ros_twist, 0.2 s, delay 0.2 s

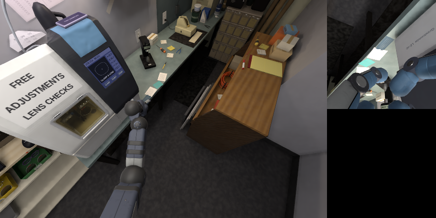R 465 367 157, 37 32 -87, 10 92 38, 7, tips 0 0 147, 23 0 108, 0 23 108, -23 0 109. Base. Head 36 61. Camera 253 39 802, 40 29 -87, 59 -81 0

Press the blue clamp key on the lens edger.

twist: {linear: {x: 0.015, y: 0.135, z: 0.123}, angular: {x: 0.65, y: -0.08, z: 0.02}}
gripper: {position: 0.007}
thumb: {thumb_x: 0.000, thumb_y: 0.000, thumb_z: 0.000}
index: {index_x: 0.000, index_y: 0.000, index_z: 0.000}
middle: {middle_x: 0.000, middle_y: 0.000, middle_z: 0.000}
ring: {ring_x: 0.000, ring_y: 0.000, ring_z: 0.000}
cmd_vel: {linear: {x: 0.000, y: 0.000}, angular: {z: 0.00}}
head: {pan: 0.00, tilt: 0.00}
